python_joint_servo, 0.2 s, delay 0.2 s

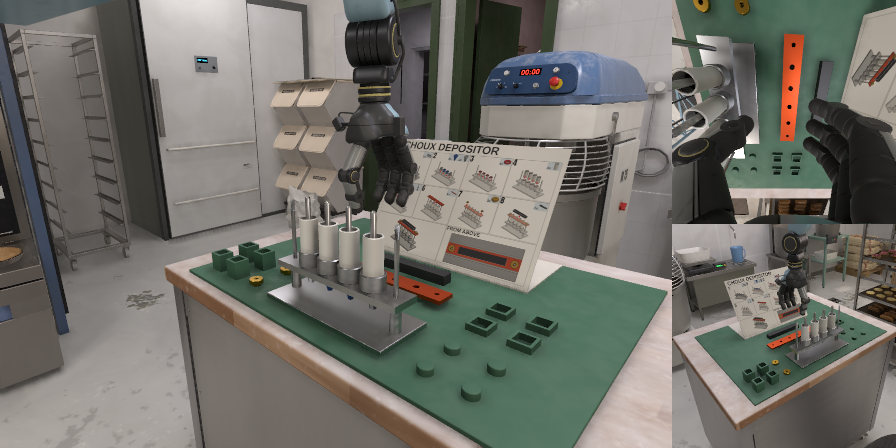R joints -14 54 -1 106 1 18 24, 676 141 1095, 2 -1 -100, 98 -19 3, 71, tips 0 -54 176, 30 40 178, 0 41 178, -30 41 178. Torso joints 895. Camera -15 -260 1277, 78 56 -28, 58 -82 -2
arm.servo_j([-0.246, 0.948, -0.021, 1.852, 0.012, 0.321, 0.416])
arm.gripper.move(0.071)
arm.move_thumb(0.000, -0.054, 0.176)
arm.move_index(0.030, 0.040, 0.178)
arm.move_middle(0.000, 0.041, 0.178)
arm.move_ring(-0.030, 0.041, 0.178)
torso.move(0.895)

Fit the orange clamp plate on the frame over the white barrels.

arm.servo_j([-0.225, 1.054, -0.018, 1.779, 0.010, 0.280, 0.400])
arm.gripper.move(0.060)
arm.move_thumb(0.000, -0.045, 0.176)
arm.move_index(0.030, 0.036, 0.178)
arm.move_middle(0.000, 0.037, 0.178)
arm.move_ring(-0.030, 0.036, 0.178)
